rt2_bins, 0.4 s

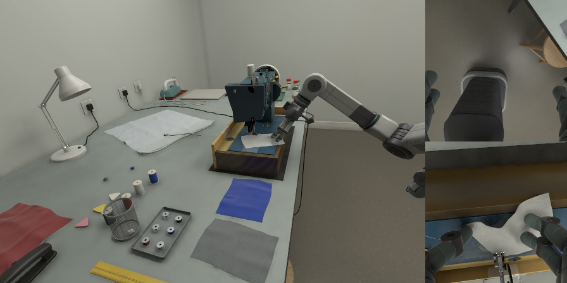R 283 -784 867, 44 -32 -84, 69 72 8, 56, tips 0 -36 145, 12 39 147, -12 36 147. L 557 -96 1106, 0 0 -100, 0 -100 0, 126, tips 0 75 145, 12 -74 147, -12 -74 147. Camera 839 -59 1290, -31 -84 -44, -92 39 -11

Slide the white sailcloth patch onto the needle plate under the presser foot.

0 130 127 136 128 127 132 156 128 134 127 128 128 127 128 124 128 128 128 128 128 128 128 0 128 128 128 128 128 128 128 128 128
